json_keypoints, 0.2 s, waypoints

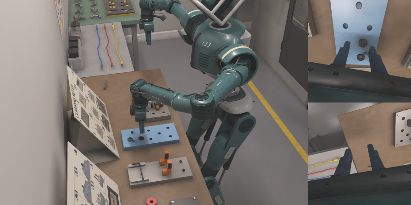R 267 -348 228, 0 0 -100, 15 99 0, 35. L 465 168 80, -1 0 -100, 28 96 -1, 41. Base. Camera 776 1389 1108, -24 -78 -58, -95 31 -3
{"right": {"points": [266.8, -347.6, 347.6, 262.5, -375.1, 227.6, 270.7, -320.3, 227.6]}, "left": {"points": [466.1, 168.3, 199.9, 474.0, 197.2, 79.7, 456.6, 138.3, 80.1]}, "base": [0.0, 0.0, 0.000]}

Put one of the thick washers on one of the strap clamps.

{"right": {"points": [267.6, -347.3, 346.7, 263.8, -374.8, 226.7, 271.6, -319.9, 226.7]}, "left": {"points": [475.6, 179.2, 167.9, 484.2, 208.6, 47.9, 466.5, 149.8, 47.9]}, "base": [-0.1, -0.3, 0.000]}
